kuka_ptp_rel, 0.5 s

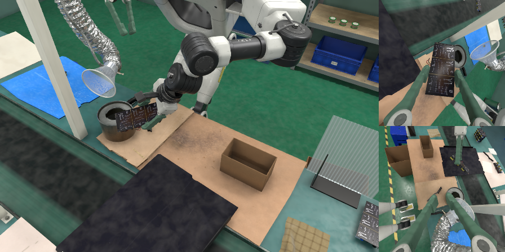R joints 140 28 -75 137 -71 -1 -61, 438 -9 1135, 30 52 -80, 95 -13 27, 22. L joints 117 46 -79 87 -70 22 -82, 640 218 992, 5 -60 -80, -62 -64 44, 67. Torso joints 405. Camera 1142 718 1658, -58 -38 -72, -55 84 0

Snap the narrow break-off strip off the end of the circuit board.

R: PTP_REL {A1 3.48, A2 -4.55, A3 -5.86, A4 -0.81, A5 -0.76, A6 -5.41, A7 -6.25}
L: PTP_REL {A1 6.13, A2 3.29, A3 -3.06, A4 11.00, A5 -0.33, A6 14.71, A7 12.99}
L: GRIP(57.0)
